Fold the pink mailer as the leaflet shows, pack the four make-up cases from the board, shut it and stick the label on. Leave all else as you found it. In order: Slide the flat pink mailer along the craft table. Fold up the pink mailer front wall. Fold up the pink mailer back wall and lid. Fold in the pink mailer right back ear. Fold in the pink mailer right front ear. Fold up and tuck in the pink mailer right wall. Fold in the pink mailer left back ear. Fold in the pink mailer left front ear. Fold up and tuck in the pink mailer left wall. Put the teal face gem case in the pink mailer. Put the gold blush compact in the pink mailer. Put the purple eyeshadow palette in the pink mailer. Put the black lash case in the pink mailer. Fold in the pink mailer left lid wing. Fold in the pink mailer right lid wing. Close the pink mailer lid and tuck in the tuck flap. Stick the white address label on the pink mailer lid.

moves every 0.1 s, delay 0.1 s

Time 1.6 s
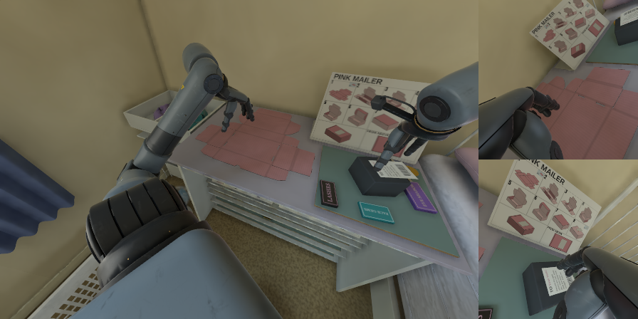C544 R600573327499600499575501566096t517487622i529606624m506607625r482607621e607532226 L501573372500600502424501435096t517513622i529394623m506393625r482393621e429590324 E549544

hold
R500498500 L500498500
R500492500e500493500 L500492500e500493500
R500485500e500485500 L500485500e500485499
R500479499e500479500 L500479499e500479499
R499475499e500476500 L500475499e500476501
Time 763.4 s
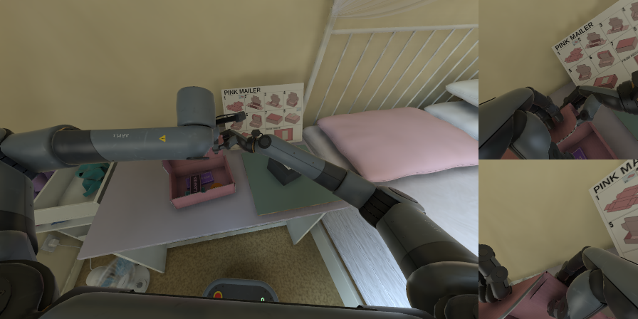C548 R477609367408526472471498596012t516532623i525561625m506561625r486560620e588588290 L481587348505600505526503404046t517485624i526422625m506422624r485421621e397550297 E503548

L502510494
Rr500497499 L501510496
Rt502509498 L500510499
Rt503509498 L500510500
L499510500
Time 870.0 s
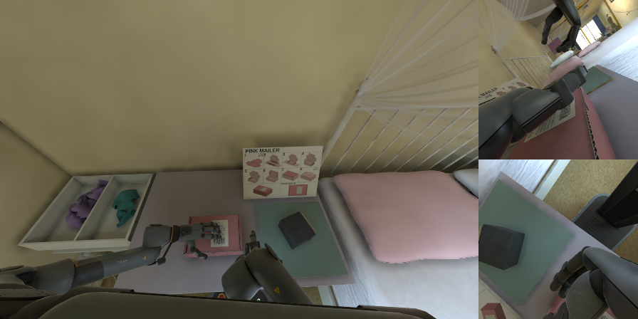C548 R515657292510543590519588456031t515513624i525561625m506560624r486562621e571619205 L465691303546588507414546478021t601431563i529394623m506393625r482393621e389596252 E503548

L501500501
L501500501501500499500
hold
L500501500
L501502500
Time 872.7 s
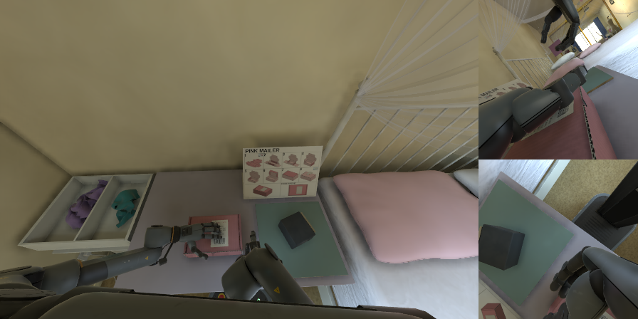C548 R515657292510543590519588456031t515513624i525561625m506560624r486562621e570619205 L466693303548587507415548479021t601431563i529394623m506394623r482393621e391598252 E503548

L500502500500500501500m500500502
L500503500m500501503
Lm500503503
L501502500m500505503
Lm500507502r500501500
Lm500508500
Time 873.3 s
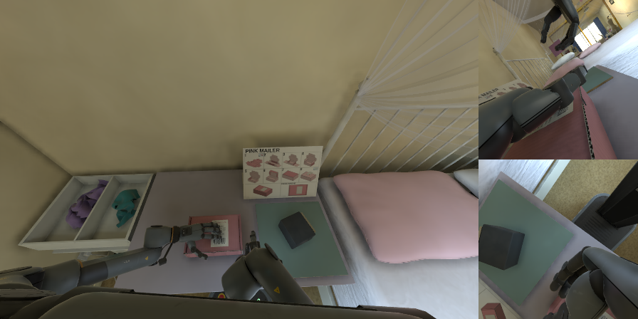C548 R515657292510543590519588456031t515513624i525561625m506560624r486562621e571619205 L465694304548587508415549479022t601431563i529394623m506391626r482393621e391598252 E503548

Lm500505499
Lm500503499
Lm500504499
L500497499m500505499r500499500
L500493497m500506500
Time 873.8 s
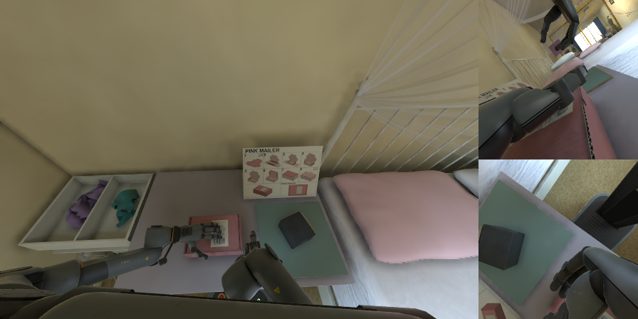C548 R515657292510543590519588456031t515513624i525561625m506560624r486562621e571619205 L466694304548587508415549479022t601431563i529394623m506392623r482393621e391598252 E503548

L500494492m500504502
L500498487499500501500m500498502
L500500485m500496501r500501500
L500500486
L500500486
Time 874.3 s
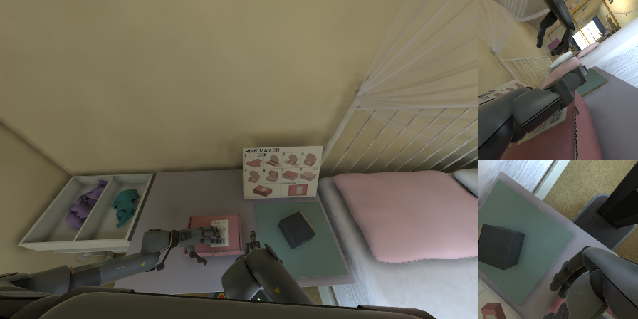C548 R515657292510543590519588456031t515513624i525561625m506560624r486562621e571619205 L465692298547588507414547479021t601431563i529394623m506394625r482393621e388596249 E503548

L500500487500500501500
L501500492
L501500497
hold
L500500500
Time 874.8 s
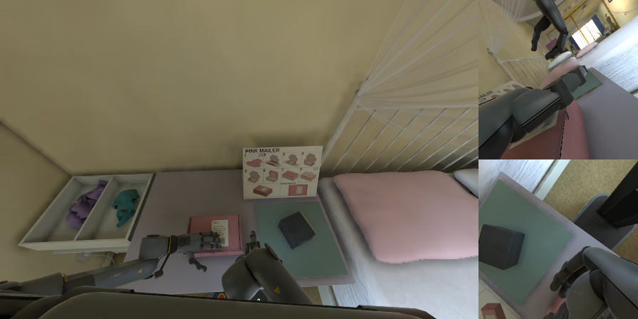C548 R515657292510543590519588456031t515513624i525561625m506560624r486562621e571619205 L465692293546589507414546479021t601431563i529394623m506393625r482393621e387595246 E503548

hold
L500500501500500499500
L501500501
L502500501500500499500
hold
L500501500
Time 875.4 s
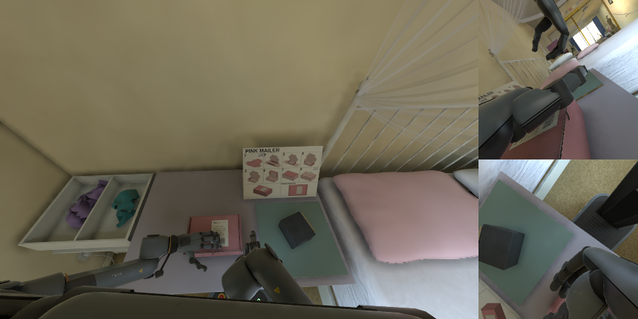C548 R515657292510543590519588456031t515513624i525561625m506560624r486562621e571619205 L466692294547588507415547479021t601431563i529394623m506393625r482393621e387595246 E503548

L500502500
L500502500
L500502500
L500502500
L500502500
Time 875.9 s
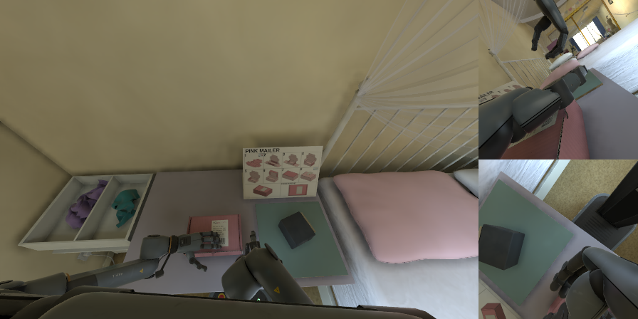C548 R515657292510543590519588456031t515513624i525561625m506560624r486562621e571619205 L466693294547588507415547479021t601431563i529394623m506393625r482393621e388596246 E503548

L500502500
L500502500m500500499
L500502500m500500499
L501503500
L501503500m500502501
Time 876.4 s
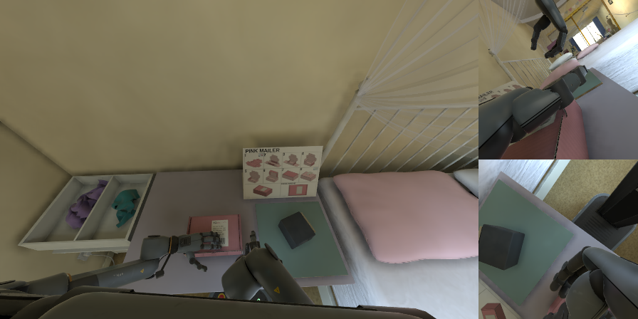C548 R515657292510543590519588456031t515513624i525561625m506560624r486562621e571619205 L466694294547588507415548479022t601431563i529394623m506392624r482393621e388597246 E503548

L500503500m500503502r500500501
L500504500m500505503
L501505500m500507503
L501505500m500509503r500502501
L500500500499500501500m500510502
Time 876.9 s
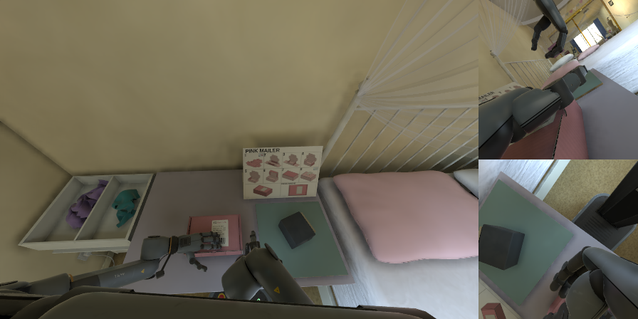C548 R515657292510543590519588456031t515513624i525561625m506560624r486562621e571619205 L466694294549587508416549479022t601431563i529394623m506391625r482392621e389598247 E503548

Lm500511502r500503500
Lm500510500r500502499
Lm500507500r500499499
Lm500505499
Lm500503499r500498500
L499502500i500503501m500502499r500502500
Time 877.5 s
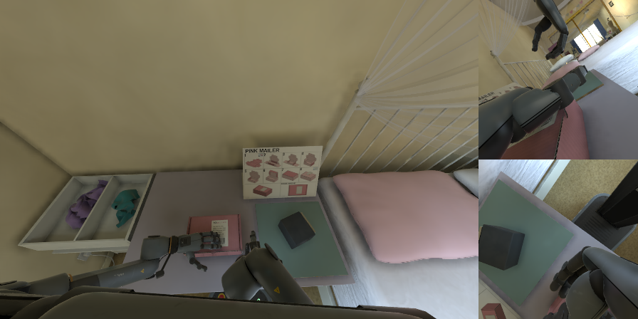C548 R515657292510543590519588456031t515513624i525561625m506560624r486562621e570619205 L466694294549587507416549479021t601431563i529394623m506394624r482394621e389597246 E503548

Lm500501501r500502500
Lm500500502r500502500
Lm500501503r500503500
Lm500501503
Lm500501502r500503501
Lm500501500
